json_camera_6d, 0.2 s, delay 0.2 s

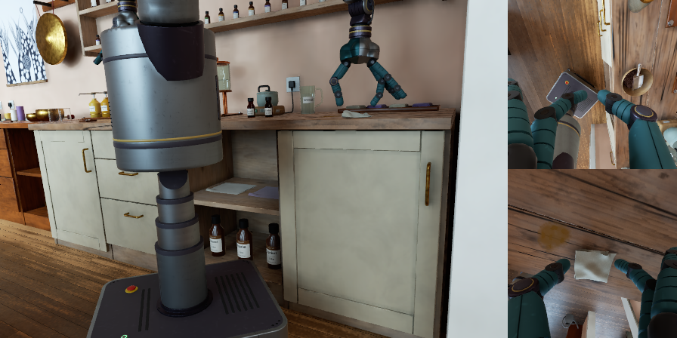R 413 -279 1407, 1 98 20, 97 4 -23, 103, tips 0 -67 232, 37 159 211, 0 65 235, -37 164 206. L -566 -490 1655, 5 98 20, 61 -19 77, 22, tips 0 27 232, 37 -160 210, 0 -24 234, -37 -164 207. Camera 992, -5 -98 -20
{"right": {"position": [0.413, -0.279, 1.407], "rotation": [0.235, -0.194, 0.952, 0.972, 0.038, -0.232], "gripper": 0.103, "thumb": [0.000, -0.067, 0.232], "index": [0.037, 0.159, 0.211], "middle": [0.000, 0.065, 0.235], "ring": [-0.037, 0.164, 0.206]}, "left": {"position": [-0.566, -0.490, 1.655], "rotation": [-0.789, -0.089, 0.608, 0.612, -0.188, 0.768], "gripper": 0.022, "thumb": [0.000, 0.027, 0.232], "index": [0.037, -0.160, 0.210], "middle": [0.000, -0.024, 0.234], "ring": [-0.037, -0.164, 0.207]}}

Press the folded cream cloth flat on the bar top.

{"right": {"position": [0.414, -0.271, 1.413], "rotation": [0.234, -0.201, 0.951, 0.972, 0.047, -0.230], "gripper": 0.104, "thumb": [0.000, -0.067, 0.232], "index": [0.037, 0.165, 0.205], "middle": [0.000, 0.064, 0.235], "ring": [-0.037, 0.164, 0.207]}, "left": {"position": [-0.566, -0.490, 1.655], "rotation": [-0.789, -0.089, 0.607, 0.612, -0.188, 0.768], "gripper": 0.022, "thumb": [0.000, 0.026, 0.232], "index": [0.037, -0.165, 0.205], "middle": [0.000, -0.023, 0.234], "ring": [-0.037, -0.163, 0.207]}}
